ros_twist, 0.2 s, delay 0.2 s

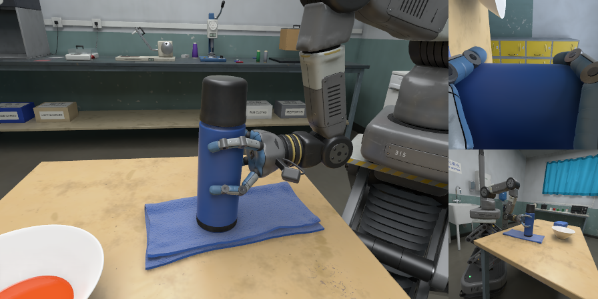R 382 -278 141, 79 -61 0, -42 -56 71, 87, tips 0 -54 122, 47 0 122, 0 47 122, -50 0 122. Camera 713 -5 337, -74 -55 -39, -60 80 2

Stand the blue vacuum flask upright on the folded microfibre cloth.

twist: {linear: {x: 0.000, y: 0.000, z: 0.000}, angular: {x: 0.00, y: 0.00, z: 0.00}}
gripper: {position: 0.096}
thumb: {thumb_x: 0.000, thumb_y: -0.054, thumb_z: -0.002}
index: {index_x: 0.064, index_y: 0.000, index_z: 0.003}
middle: {middle_x: 0.005, middle_y: 0.066, middle_z: 0.002}
ring: {ring_x: -0.069, ring_y: 0.000, ring_z: 0.001}
